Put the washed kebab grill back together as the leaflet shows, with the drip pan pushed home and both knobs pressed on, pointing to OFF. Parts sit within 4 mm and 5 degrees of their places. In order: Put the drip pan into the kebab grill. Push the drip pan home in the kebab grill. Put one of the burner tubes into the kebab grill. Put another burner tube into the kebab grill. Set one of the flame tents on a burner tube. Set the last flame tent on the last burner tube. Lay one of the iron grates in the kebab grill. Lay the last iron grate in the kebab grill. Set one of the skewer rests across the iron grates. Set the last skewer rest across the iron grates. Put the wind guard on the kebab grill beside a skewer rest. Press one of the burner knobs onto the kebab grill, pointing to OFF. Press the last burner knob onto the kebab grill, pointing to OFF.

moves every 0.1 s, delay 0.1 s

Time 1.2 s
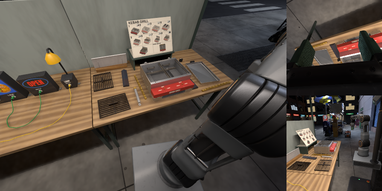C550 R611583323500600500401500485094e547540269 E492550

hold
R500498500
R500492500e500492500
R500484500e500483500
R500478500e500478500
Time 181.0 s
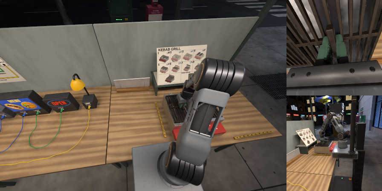C550 R573666359500600500401500485012e555553305 E492550

R499500499
R499500499
R499500500
R500500500
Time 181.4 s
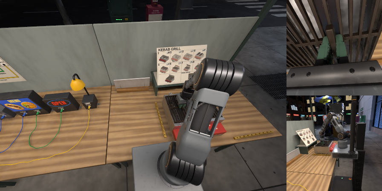C550 R573667358500600500401500486012e555553305 E492550

R500500500
R500499500
R499499500
R500500500
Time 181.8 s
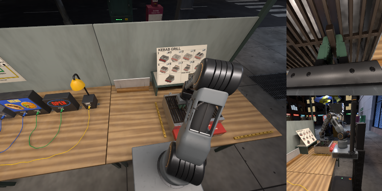C550 R573669359500600500401500486012e555554306 E492550

R500500499
R500500499
R500500499
R500499500
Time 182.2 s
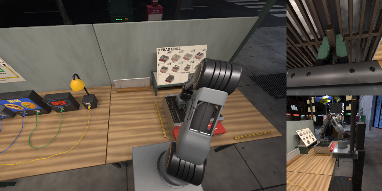C550 R573670359500600500401500486012e555555307 E492550

R500499500
R500500500
R500501500
R500497500
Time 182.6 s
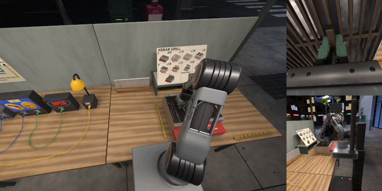C550 R573671359500600500401500486012e556555308 E492550

hold
hold
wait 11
R500500500500500500530
hold
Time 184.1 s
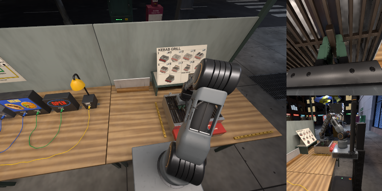C550 R573671359500600500401500486012e556555308 E492550

hold
hold
hold
hold
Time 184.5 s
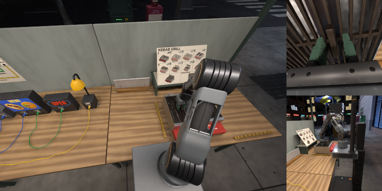C550 R573671359500600500401500486039e556555308 E492550

hold
hold
R500497499
R500494499
R500489500
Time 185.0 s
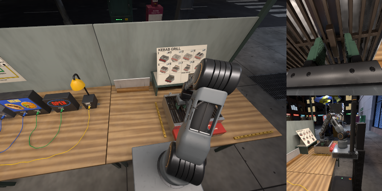C550 R573670359500600500401500486042e556555307 E492550

R499484500
R492481498
R484483496
R476489496
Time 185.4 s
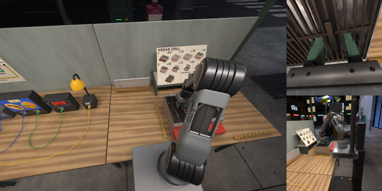C550 R571663358500600500401500486042e554552304 E492550

R471496496
R469500495
R469500495
R469500496
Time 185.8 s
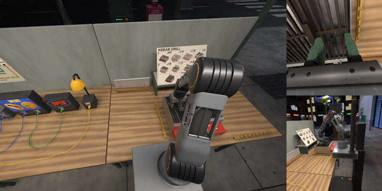C550 R558661356500600500401500486042e548549300 E492550

R470499496
R470500495
R470501494
R472507495
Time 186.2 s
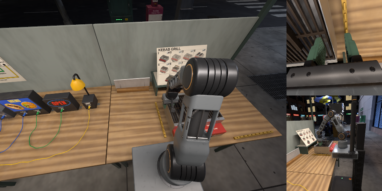C550 R545661354500600500401500486042e543548298 E492550

R476514497500499500500
R485522499
R493528499
R498531499
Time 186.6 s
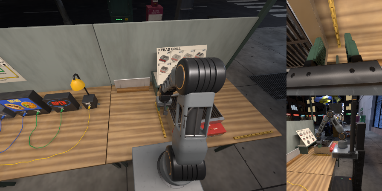C550 R537669353501600500401501485042e539550302 E492550

R500531499
R500530499
R500530500
R500530500
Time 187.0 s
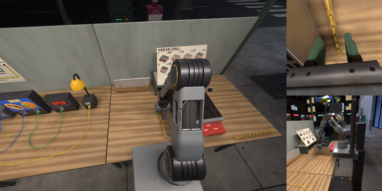C550 R537682352500600500401500485042e538556312 E492550

R500530501
R500530500
R499529500
R499525500
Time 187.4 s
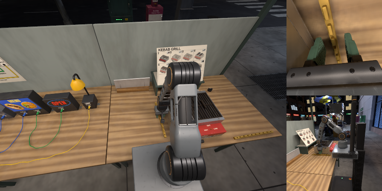C550 R537695353500600500401500485042e538565321 E492550

R500520500
R500513500
R500508500
hold
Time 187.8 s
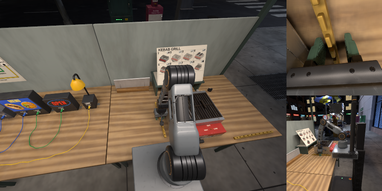C550 R536703353500600500401500485042e537572326 E492550

R500501500
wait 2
R500500500500500500460
R500500500500500500460
R500500500500500500460
hold
R500500500500500500460
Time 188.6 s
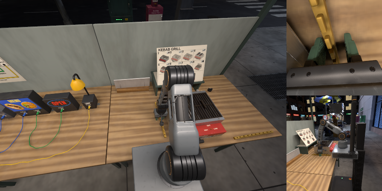C550 R536703353500600500401500485036e537573327 E492550

hold
R500500500
hold
hold
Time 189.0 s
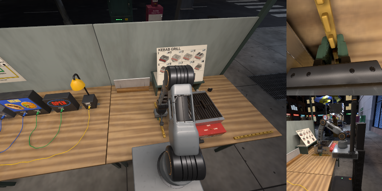C550 R536703353500600500401500485016e537573327 E492550

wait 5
R501496500
R501492499
R500484499
R499477499
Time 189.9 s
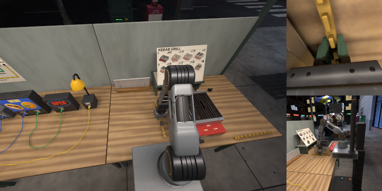C550 R537702353500600500401500485016e538571326 E492550

R499470499
R499467499
R499465499
R499466499500501500500
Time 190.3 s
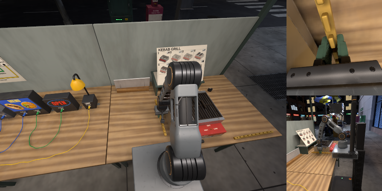C550 R536690352500600500401500485016e538562318 E492550

R500466499500502501500
R501466499500502501500
R501466499500502500500
R503467498500503500500
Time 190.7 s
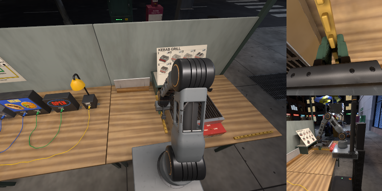C550 R536676352499600500401500487016e538553307 E492550

R509471497500507500500
R516477496500512500500
R521485496500515500500
R523492496500517500500
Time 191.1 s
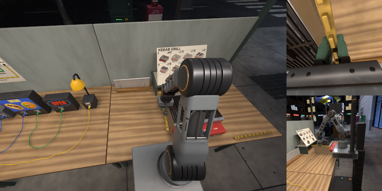C550 R540664351500600501400500497016e540547297 E492550

R524496496500517500500
R524497495500516500500
R524497495500516499500
R524496496500517499500
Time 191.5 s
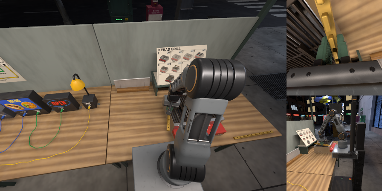C550 R550661349499600501402499522016e544546294 E492550

R524496496500517500500
R524496495500517500500
R524497495500516500500
R524497495500516500500
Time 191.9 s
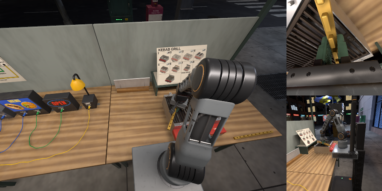C550 R560660347500600501411499546016e548546293 E492550

R525496495499517500500
R525496494500517499500
R524497493500517499500
R523499492500516500500
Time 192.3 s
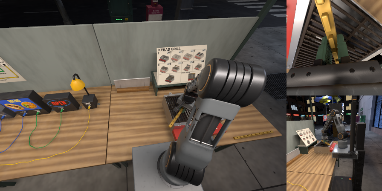C550 R570659345500600500423500564016e551545291 E492550

R523500491500516500500
R522500489500517500500
R522500488500517500500
R522500488500517500500
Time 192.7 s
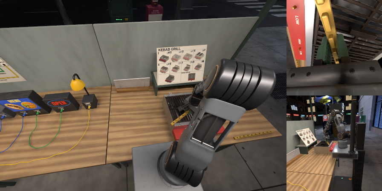C550 R581659340500600501445499583016e555546290 E492550

R523499488500516500500
R522499488499516499500
R522501487499517499500
R522504488500516500500
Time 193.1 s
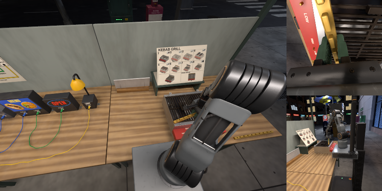C550 R590659335500600500467500594016e558546289 E492550

R519509489500512500500
R514514492500508500500
R508513495500504500500
R505508498
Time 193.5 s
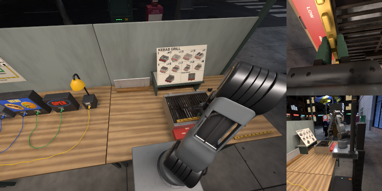C550 R598663331500600500485500599016e563548290 E492550

R502503499
hold
hold
hold
hold
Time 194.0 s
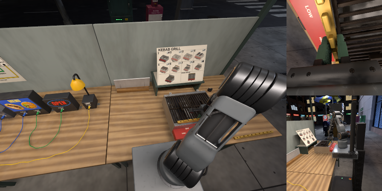C550 R600666330500600500486500599016e565549291 E492550

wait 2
R500500499
R501501498
R501501498
R501501498
R501501498
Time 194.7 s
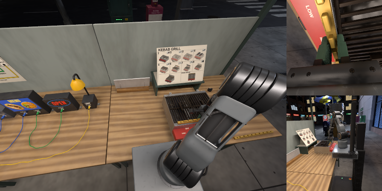C550 R600666329500600500486500599016e566549291 E492550

hold
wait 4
R500500500
hold
R501501500
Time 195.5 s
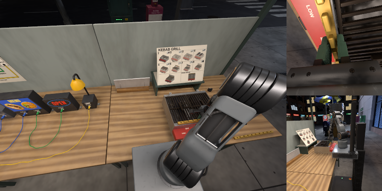C550 R600667329500600500486500599016e566549291 E492550

R501502501
R501502501
R500499500
R501498500
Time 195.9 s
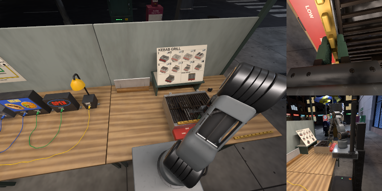C550 R600668329500600500486500599016e567550292 E492550

hold
hold
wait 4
R500500501
R500501501
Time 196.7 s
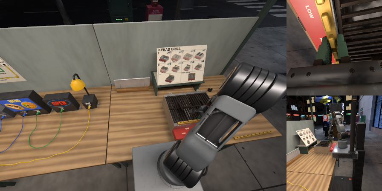C550 R600668329500600500486500599016e567550292 E492550

R500501500
R500501500
R500501500
R500501500
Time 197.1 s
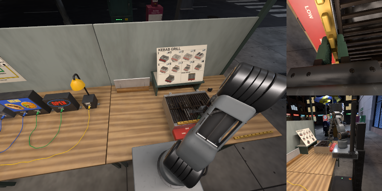C550 R600669329500600500486500599016e567550292 E492550

R500501500
R500501500
R500501500
R500501500
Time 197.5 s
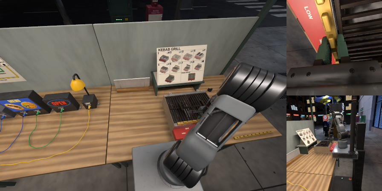C550 R600669329500600500486500599016e567550293 E492550

R500502500
R500503500
R500499500
hold
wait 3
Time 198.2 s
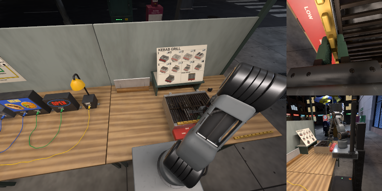C550 R600669329500600500486500599016e567550293 E492550

hold
R500500500
R500501500
hold
hold
R500499500
hold
hold
hold
R500500500500500500526
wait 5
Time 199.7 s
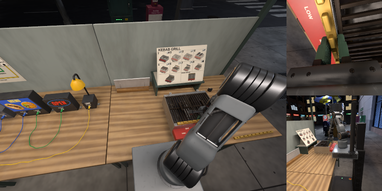C550 R600669329500600500486500599022e567550293 E492550

hold
hold
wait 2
R500497500
R501493500
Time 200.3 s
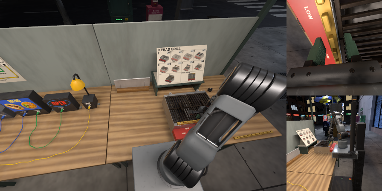C550 R600669329500600500486500599042e567550293 E492550

R502486500500499499500
R503479500500497500500
R506475501500493501500
R510475501500489501500
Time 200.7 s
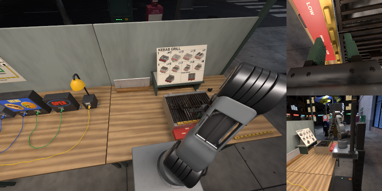C550 R601665329501600500485500599042e565548289 E492550

R515481500499485501500
R518488499499482502500
R520493499499481502500
R520495498499482502500
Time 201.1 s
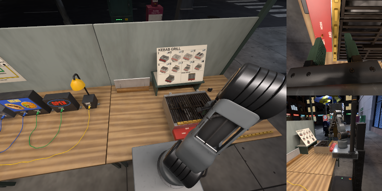C550 R606656329499600500467500594042e564547287 E492550

R519497498499482501500
R519498499499482501500
R518499499499482501500
R519499499499482501500
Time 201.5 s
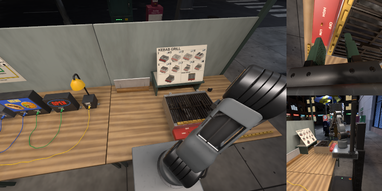C550 R614654329496600498443500582042e568549288 E492550

R519499499498481501500
R520499499498482501500
R520499498498482501500
R519499498498481501500
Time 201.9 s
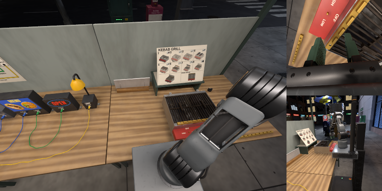C550 R623653328495600494420500561042e573552289 E492550

R519499498498481501500
R520500498498482501500
R520500499499482500500
R520499499499482500500
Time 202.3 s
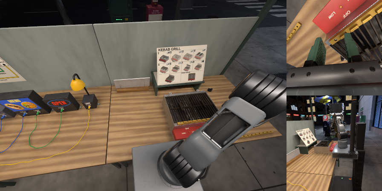C550 R632653327496599490407500536042e578555291 E492550

R520498498498482500500
R520499498498482500500
R520500498498482500500
R520501498497482500500
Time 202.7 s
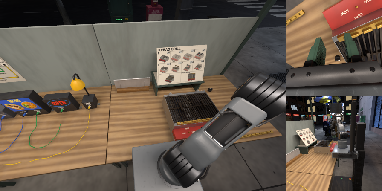C550 R640653327499599487400500510042e582558292 E492550

R521502498497481499500
R522504498498481499500
R522505497497482499500
R522506497497482499500
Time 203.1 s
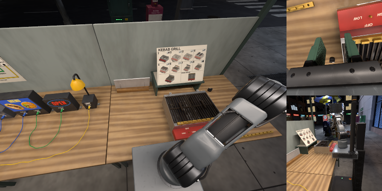C550 R648653326502599484401500485042e586562293 E492550

R522508497497482499500
R523508496497482498500
R524509494497482498500
R523510494497482498500
